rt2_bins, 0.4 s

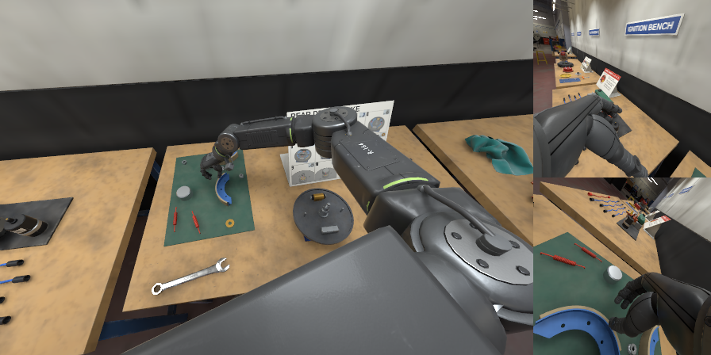R 565 2 96, -1 -1 -100, 39 92 -1, 21, tips 13 22 105, 20 56 105, 5 56 105, -8 34 56, -18 33 50. L 366 412 471, 65 -36 -67, -51 -86 -3, 81, tips 13 10 103, 18 -89 104, 3 -89 105, -11 -90 102, -24 -88 86. Base. Head -23 54. Camera 120 -27 645, 53 -23 -81, -39 -92 0

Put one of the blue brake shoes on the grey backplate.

0 129 128 127 128 128 128 188 128 128 128 128 128 128 128 128 128 128 128 128 128 128 128 128 128 128 128 128 128 0 128 128 128 128 128 128 128 128 128 128 128 128 128 128 128 128 128 128 128 128
